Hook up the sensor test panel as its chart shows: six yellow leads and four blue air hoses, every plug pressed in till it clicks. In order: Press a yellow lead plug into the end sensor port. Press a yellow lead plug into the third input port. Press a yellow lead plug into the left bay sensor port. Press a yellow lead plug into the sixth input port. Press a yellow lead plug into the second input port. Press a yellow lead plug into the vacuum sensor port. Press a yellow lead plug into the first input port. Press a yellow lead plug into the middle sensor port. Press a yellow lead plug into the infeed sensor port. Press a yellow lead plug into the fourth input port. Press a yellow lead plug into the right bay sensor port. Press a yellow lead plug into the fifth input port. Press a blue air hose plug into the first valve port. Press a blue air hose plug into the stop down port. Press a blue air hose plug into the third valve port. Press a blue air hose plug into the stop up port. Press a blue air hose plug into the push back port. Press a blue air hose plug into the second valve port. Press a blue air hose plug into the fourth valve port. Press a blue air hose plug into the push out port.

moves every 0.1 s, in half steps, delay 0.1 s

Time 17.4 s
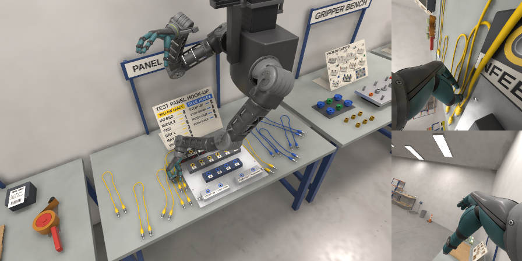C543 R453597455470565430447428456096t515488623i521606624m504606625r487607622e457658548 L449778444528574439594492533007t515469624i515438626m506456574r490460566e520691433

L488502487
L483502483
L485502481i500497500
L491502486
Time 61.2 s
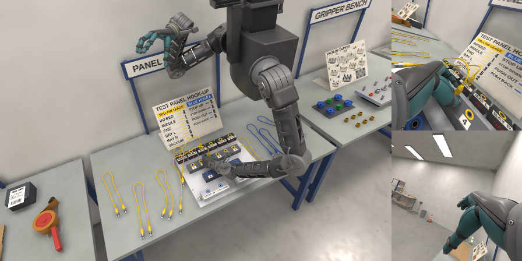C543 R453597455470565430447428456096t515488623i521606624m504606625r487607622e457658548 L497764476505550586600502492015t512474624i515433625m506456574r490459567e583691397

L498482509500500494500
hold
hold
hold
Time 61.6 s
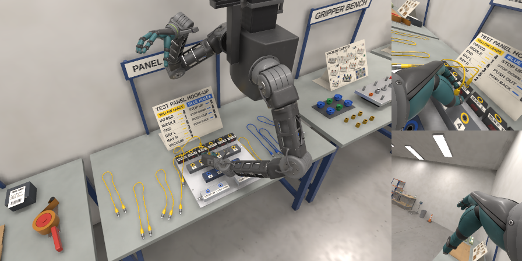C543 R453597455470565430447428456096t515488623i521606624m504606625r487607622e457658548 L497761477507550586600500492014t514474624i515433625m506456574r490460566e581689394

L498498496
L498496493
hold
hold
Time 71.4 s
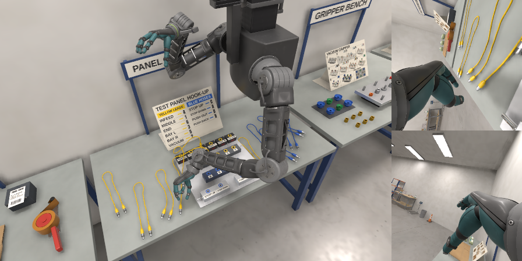C543 R453597455470565430447428456096t515488623i521606624m504606625r487607622e457658548 L460757403501574433599507509014t515474624i515432625m507457574r490460566e555689390

L476552506474508490500
L478552504484506494500
L487536502491504498500
L497516500
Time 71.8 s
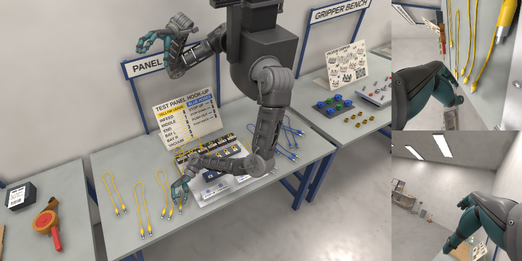C543 R453597455470565430447428456096t515488623i521606624m504606625r487607622e457658548 L456768403502560420600500503014t515474624i515432625m507457574r490460566e546694400

L500504500500500500500
hold
hold
hold
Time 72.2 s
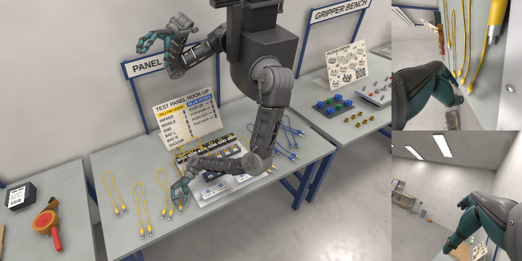C543 R453597455470565430447428456096t515488623i521606624m504606625r487607622e457658548 L455770404502558419600500502014t515474624i515432625m507457574r490460566e545694402

L501522498e490500505
L502542501
L500542503
L500532503
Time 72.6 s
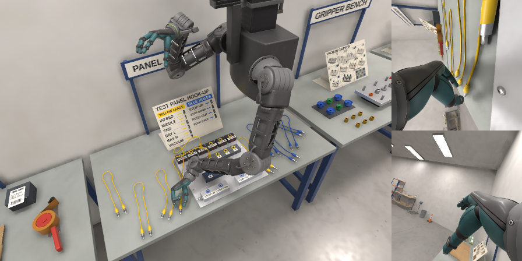C543 R453597455470565430447428456096t515488623i521606624m504606625r487607622e457658548 L455774403502558419600500502014t515474624i515432625m507457574r490460566e544694403

L501518498
hold
hold
Lt500495500i500505500
hold
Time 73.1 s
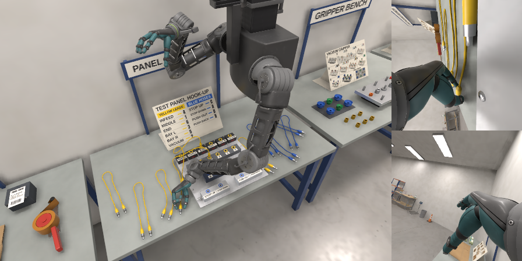C543 R453597455470565430447428456096t515488623i521606624m504606625r487607622e457658548 L455779404502558419600500502014t515474624i515432625m507457574r490460566e542695406

L500502500t500495500i501506500
Lt500496500i501506500
Lt500496500i500506500
Lt500496500i501506500
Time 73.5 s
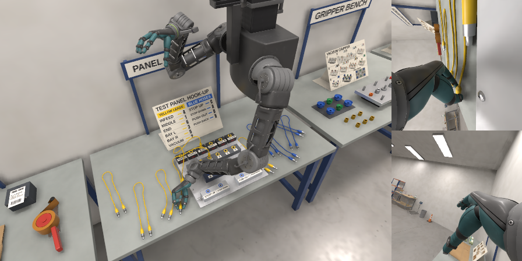C543 R453597455470565430447428456096t515488623i521606624m504606625r487607622e457658548 L455779404502558419600500502006t515468624i515438626m507457574r490460566e542695406

Lt500499499i500503499
Lt501493498i502509497m500500499r500500499
Lt502486495i503515494m500500497r500500497
Lt502484495i503516494
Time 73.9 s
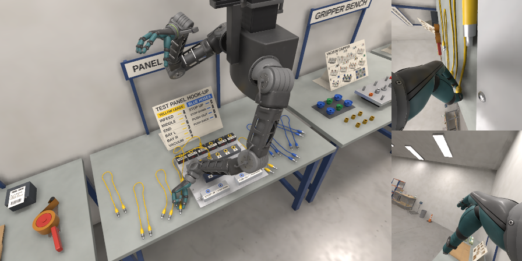C543 R453597455470565430447428456096t515488623i521606624m504606625r487607622e457658548 L455779404502558419600500502003t515467624i516441626m507456574r490460566e542695406

L502504501t502483494i503517493m500500497r500500497
Lm500500497r500500497
Lm500500497
L502498501t502481493i503519492m500500497r500499497
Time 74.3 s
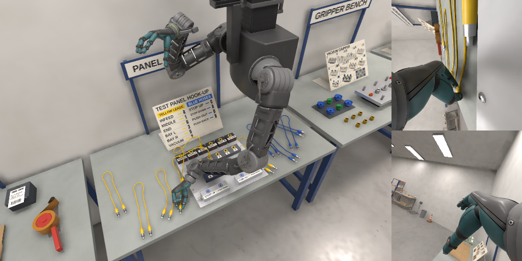C543 R453597455470565430447428456096t515488623i521606624m504606625r487607622e457658548 L455779403502558419600500502001t515465624i516442625m507456570r490460562e542695406

L502478501t502479492i503521491m500500497r500499497
L502452504503500500500t502482494i503518493m500500497
L504428514508498499500t501489497i502512496m500500497r500499497
L510416528516494500500t502490497i502511497m500500497
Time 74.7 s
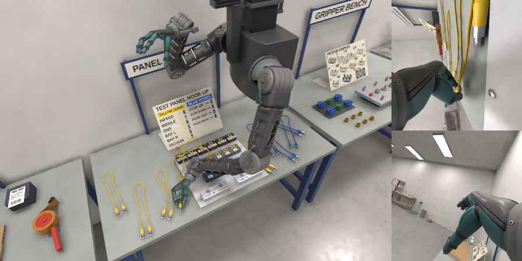C543 R453597455470565430447428456096t515488623i521606624m504606625r487607622e457658548 L455774404502559419600500502001t515465624i516442625m507456566r490459558e544695403

L520410541523488501500t502487496i502513496m500499498e527490466
L525410548530486502500t502485495i503515494r500499499e525490474
L528410553533486502500t502482494i503518493r500499500e526494483
L527412558534484503500t502480493i503519492
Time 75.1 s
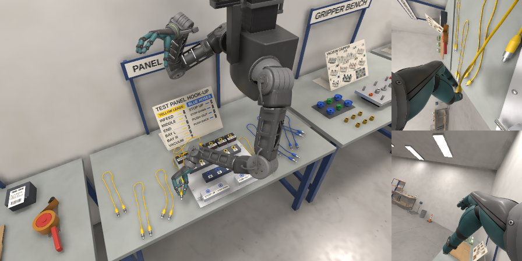C543 R453597455470565430447428456096t515488623i521606624m504606625r487607622e457658548 L459756413506572431600500509002t515466624i516442626m507455563r490458556e551692396

L527422558533484505500t503478492i504521491
L527430558534484506500
L530446563534484506500
L532460570533484508500
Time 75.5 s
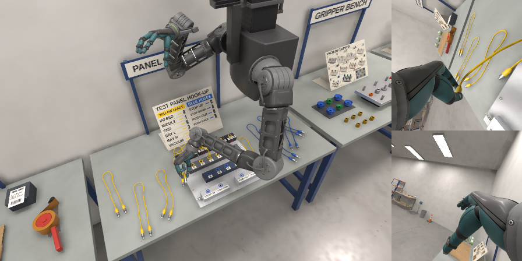C543 R453597455470565430447428456096t515488623i521606624m504606625r487607622e457658548 L465739426509587452598500520002t515465624i516442625m507455563r490457556e556693396

L533474574533486508500
L535484573533486510500t502485495i503515495m500500499e529514528
L536494571533484510500t501491497i501509497e533512526
L535500573533484510500
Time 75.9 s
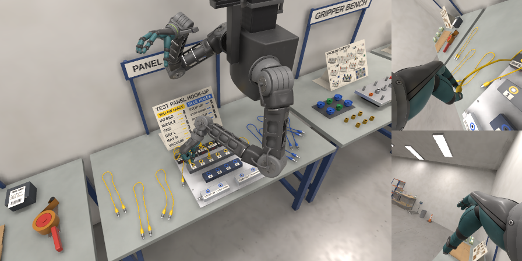C543 R453597455470565430447428456096t515488623i521606624m504606625r487607622e457658548 L473733444506598480595500532002t515465624i517442626m507455563r490457556e564697403

L536500574532486512500
L538500573532486515500
L538502573532486515500
L536502574532486515500
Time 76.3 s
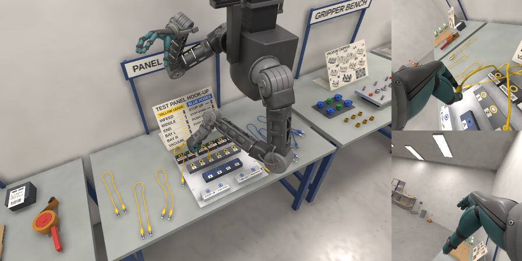C543 R453597455470565430447428456096t515488623i521606624m504606625r487607622e457658548 L480733459499600502591500541003t515466624i516442626m507455562r490457556e571698408

L538504578531484516500e550498528
L542504582532484518500
L545504585531486519500
L547504586528486519500
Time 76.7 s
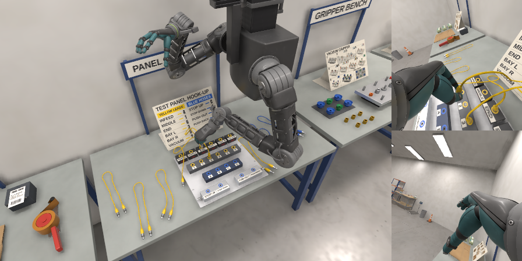C543 R453597455470565430447428456096t515488623i521606624m504606625r487607622e457658548 L487733477486596524586500552003t515466624i516442626m507455562r490457556e582698415

L547512592528486519500
L547524592528486519500e539492537
L541552578525488520500t502489496i502511496e524494527
L529578555521490516500t502490497i502510497e511498520
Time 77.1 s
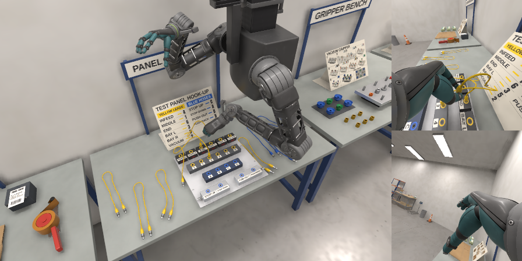C543 R453598455470565430447428456096t515488623i521606624m504606625r487607622e457658548 L498737499467584543579500561003t515466624i516442626m507455562r490457556e594696425

L519590530513494509500t502489497i502511496e500502516
L511586512t501487496i502513495e488506511
L502572501502498501500t501484495i502515494e483508507
L499558502t502482494i503517494
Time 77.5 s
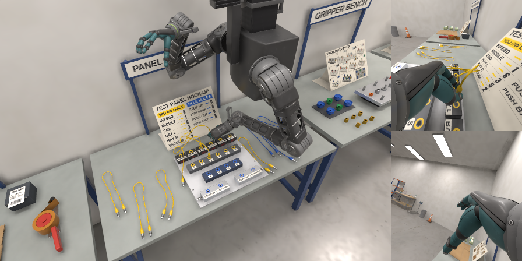C543 R453597455470565430447428456096t515488623i521606624m504606625r487607622e457658548 L501753505460579547577500564003t516466624i516442625m507455562r490457556e593696427

L497534500t502484495i503514495
L498514499t501490497i501509497
Lt501491497
hold
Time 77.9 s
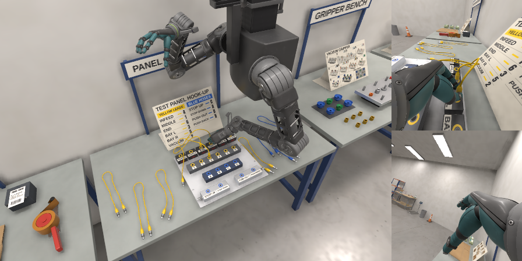C543 R453597455470565430447428456096t515488623i521606624m504606625r487607622e457658548 L501761505460578547576500565002t515465624i517441626m507455562r490457556e591698429

hold
hold
L501498498503500503500
L501498498505500504500t501487496i502514495
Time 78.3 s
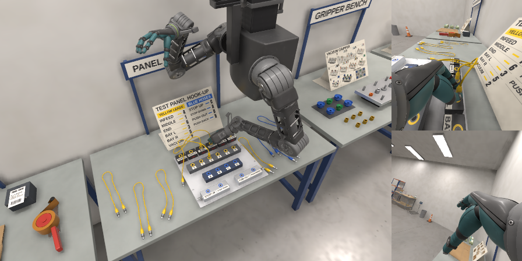C543 R453597455470565430447428456096t515488623i521606624m504606625r487607622e457658548 L501761505460578548576500565003t515466624i516441626m507455562r490457556e591698429

L500502497505500504500t502486495i503515494
L498508499t502485495i503516494
L498512499
L499512502
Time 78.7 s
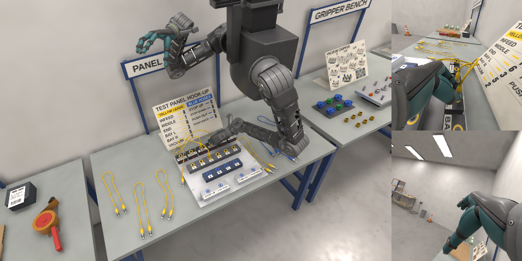C543 R453597455470565430447428456096t515488623i521606624m504606625r487607622e457658548 L501762505458576550576500565002t516466624i516442625m507455562r490457556e591698428

L500508500
hold
L501504498t501481494i503518493
Lt501478492i503521491
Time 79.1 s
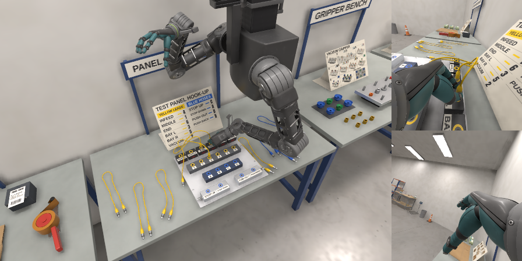C543 R453597455470565430447428456096t515488623i521606624m504606625r487607622e457658548 L501763505458576550576500565002t516466624i517442625m507455562r490457556e591698428

Lt502473488i504527487
L501502498499500502500t503469486i505531484
L503502500499500504500t503466483i506534481
L506502500498500506500
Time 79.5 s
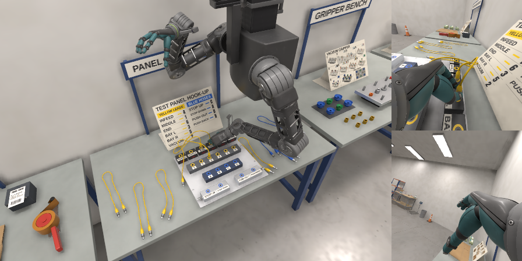C543 R453597455470565430447428456096t515488623i521606624m504606625r487607622e457658548 L501763505457576549576501565001t516465624i516442625m507455562r490457556e591698428

L506504500496500507500
L506506500496500507500t503470486i506531484
L506510500496500507500t503469485i506533483
L507516498495500506500t503467483i506534481
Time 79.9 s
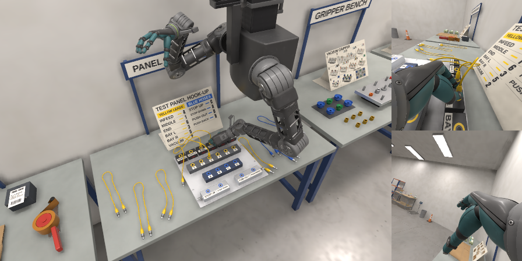C543 R453597455470565430447428456096t515488623i521606624m504606625r487607622e457658548 L502763505453574548576506565001t516464624i516442625m507455562r490457556e591698428

L510520498492500506500i507534481
L511524496493500505500
L510528495
L508526497
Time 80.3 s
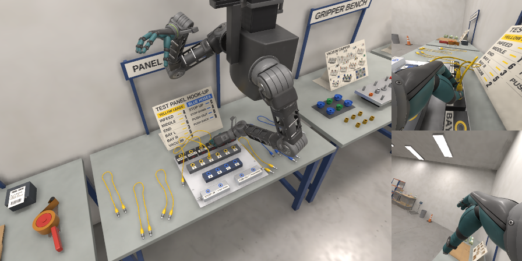C543 R453597455470565430447428456096t515488623i521606624m504606625r487607622e457658548 L502766505449573545575513564000t519463623i516441626m507455562r490457556e589698429

hold
L503508497502500491500
L497500497506500487500
L497500497506500490500
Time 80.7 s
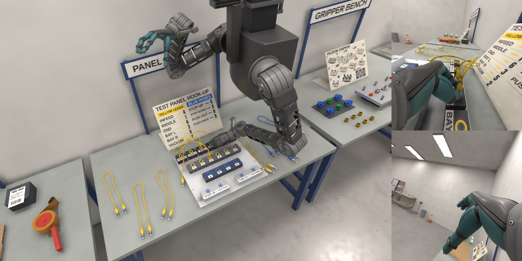C543 R453598455470565430447428456096t515488623i521606624m504606625r487607622e457658548 L502766505451574546576510564000t519463623i516441626m507455562r490457556e590698429

hold
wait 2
Lt500483494i503519493
Lt500501500i500501500
Lt500502500i500498500
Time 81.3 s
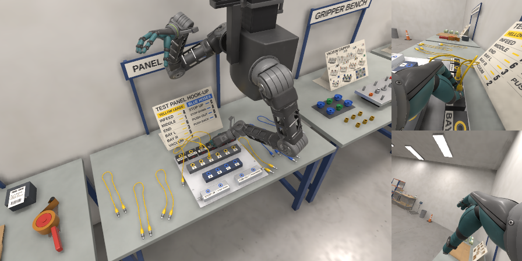C543 R453597455470565430447428456096t515488623i521606624m504606625r487607622e457658548 L502766505453574548576506565001t519464624i516441626m507455562r490457556e590698428

L500502500t500503500i500496500
Lt499507500i500492499m500500502r500501502
Lt497508500m500501507r500502506
Li499496500m500501505r500503507
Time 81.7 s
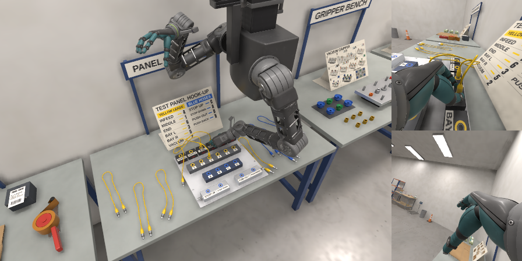C543 R453597455470565430447428456096t515488623i521606624m504606625r487607622e457658548 L502766505454575548576506565010t518470624i516434625m507455563r490458557e590698428

Lm499500506r500502506
L505490494t499500501i500501500m499500503r500500504
L514474483t499500501
L521456470497502497500m500500502r500500502
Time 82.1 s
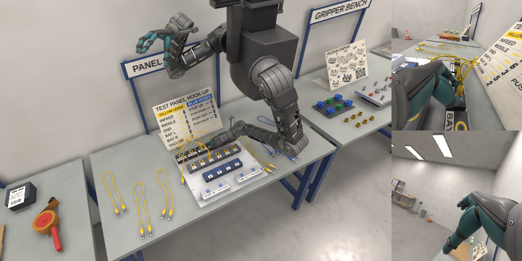C543 R453597455470565430447428456096t515488623i521606624m504606625r487607622e457658548 L502764504454574548576506565015t516474624i515432625m506456570r490460565e591698428

L520440465491502492500t499500500m500500502
L509430465483502486500m500500502e526482473
L498430472476504482500m500500502e513492488
L488434477473506479500m500500502e503500505
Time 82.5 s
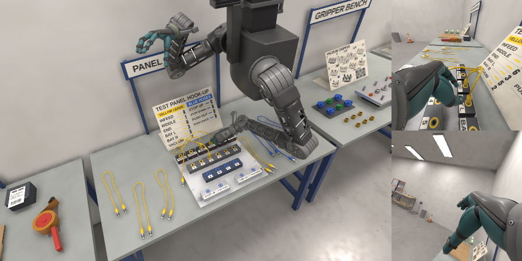C543 R453597455470565430447428456096t515488623i521606624m504606625r487607622e457658548 L506751497460582542578505563014t515474624i515432625m506457572r490460566e597694421

L485438481472506478500m500500502e496506520
L480442483472508478500e485512529
L476446482472508478500e477516536
L472452478470508479500e469518539
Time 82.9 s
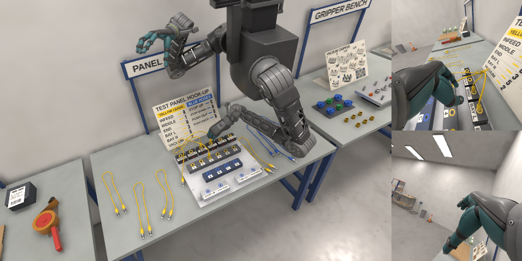C543 R453597455470565430447428456096t515488623i521606624m504606625r487607622e457658548 L503739491477594525582505558014t515474624i515432625m506457574r490460566e596695424

L467458474470508479500e460518540
L463468470469508481500e451520534
L458476466469510481500
L455484463469510481500
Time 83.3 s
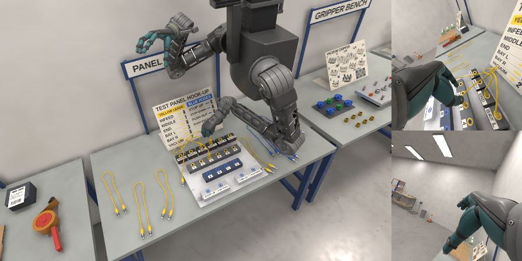C543 R453597455470565430447428456096t515488623i521606624m504606625r487607622e457658548 L496731485492600504586504552014t515474624i515432625m506457574r490460566e588699432

L455490463469510481500
L455498461468510482500
L452504458469510484500
L449510452469512484500
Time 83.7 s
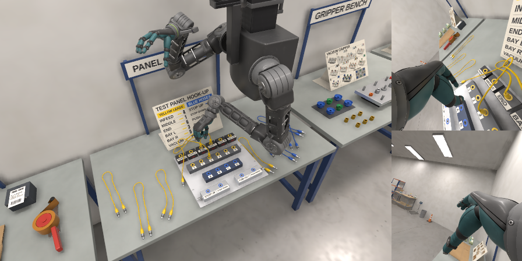C543 R453597455470565430447428456096t515488623i521606624m504606625r487607622e457658548 L487729475506598481590503544014t515474624i515432625m506457574r490460566e576702436

L446516450471512485500
L445528447469514486500e442502478
L446542450468514488500e444500475
L446556450470516489500e452498476
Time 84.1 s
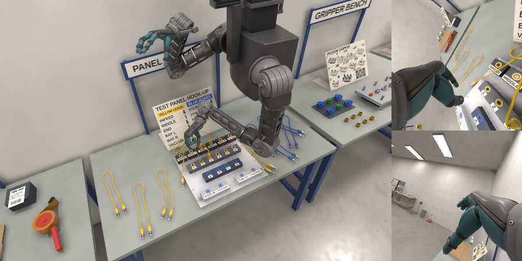C543 R453597455470565430447428456096t515488623i521606624m504606625r487607622e457658548 L476734464513590458594502534014t515474624i515432625m506457574r490460566e563703434

L447568454474516490500e459496477
L452578455478516492500
L457584455481516494500
L465586458487516497500
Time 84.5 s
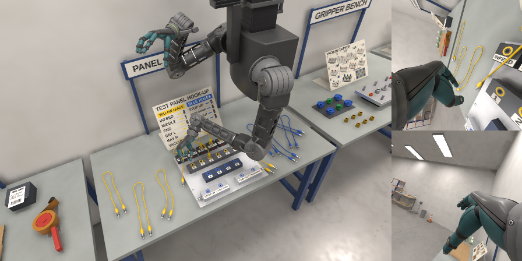C543 R453597455470565430447428456096t515488623i521606624m504606625r487607622e457658548 L465749453514579440597500523014t515474624i515432625m506457574r490460566e553702430

L471582464491514498500
L475572470494510500500
L479560476497506500500
L486544485
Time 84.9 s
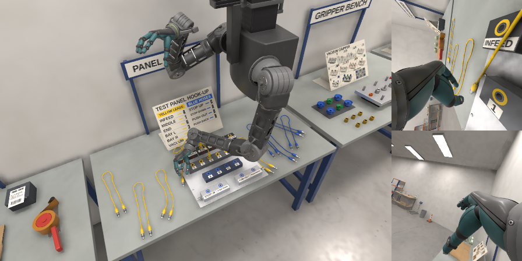C543 R453597455470565430447428456096t515488623i521606624m504606625r487607622e457658548 L458767444510574433599500514014t515474624i515432625m506457574r490460566e547701428

L492524493
hold
hold
hold
hold
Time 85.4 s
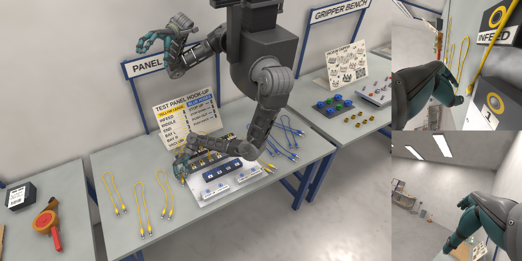C543 R453597455470565430447428456096t515488623i521606624m504606625r487607622e457658548 L457770444509574434599500514014t515474624i515432625m506457574r490460566e546701428

L492514501500502500500
L483528501500504500500
L485530502
L490524502500502500500
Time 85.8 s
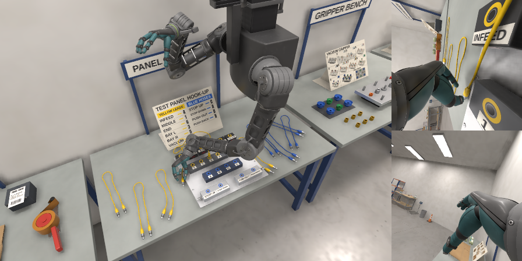C543 R453597455470565430447428456096t515488623i521606624m504606625r487607622e457658548 L455773444508574433599500512014t515474624i515432625m506457574r490460566e544701430

L489518501
L484514500
L483512498
L484512497
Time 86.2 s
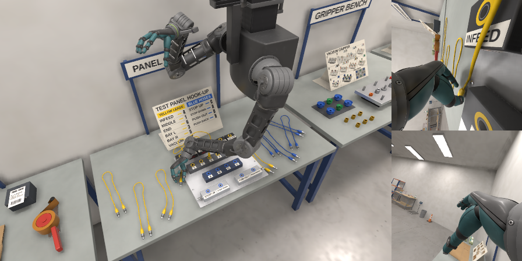C543 R453597455470565430447428456096t515488623i521606624m504606625r487607622e457658548 L451778444508574433599500512014t515474624i515432625m506457574r490460566e540700433

L490508499
hold
hold
L504500501500512500500
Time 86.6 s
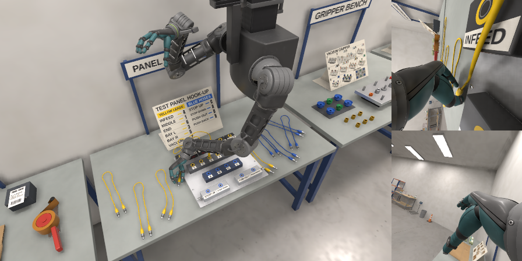C543 R453597455470565430447428456096t515488623i521606624m504606625r487607622e457658548 L450778444508574433599500512014t515474624i515432625m506457574r490460566e538699433

L506498505500524500500
L509500505500528500500
L508500507500526500500e517502462
L503500503500516500500
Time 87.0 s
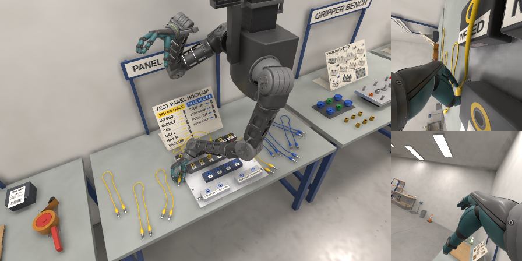C543 R453597455470565430447428456096t515488623i521606624m504606625r487607622e457658548 L451778444497574433600500496014t515474624i515432625m506457574r490460566e542700428

L500500500
hold
hold
Lt500495500i500504500
